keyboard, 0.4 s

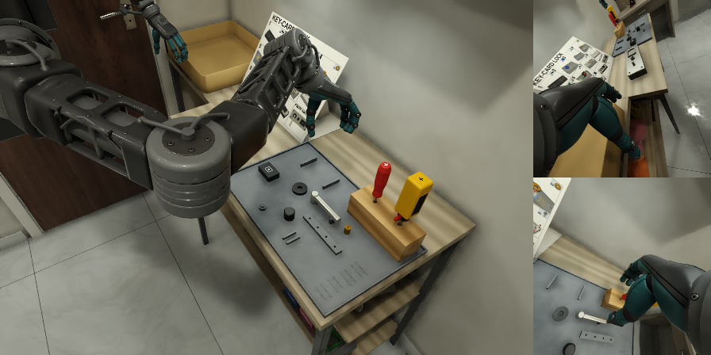R 141 523 682, 4 99 -13, 94 1 34, 68, tips 15 5 124, 21 88 126, 4 88 125, -13 88 122. L -362 634 1264, 0 100 0, -84 0 54, 96, tips 15 12 123, 21 -106 124, 4 -106 125, -13 -107 122. Base. Camera 783, 0 71 71, 100 1 0

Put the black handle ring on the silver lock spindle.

R> a23 f88 w17 i3 e1 j1
